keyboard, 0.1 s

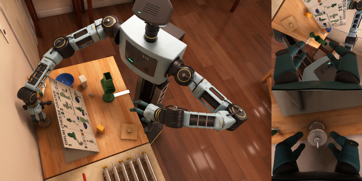R -453 1199 538, -1 100 -2, 26 -1 -97, 68, tips 19 -42 131, 19 42 131, -19 42 131, -19 -42 131. L 96 901 437, -50 73 46, -72 -65 26, 62, tips 18 39 131, 19 -39 131, -19 -39 131, -19 39 131. Base. Camera 1301, 7 85 52, 100 -8 0

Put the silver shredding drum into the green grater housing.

R> f3
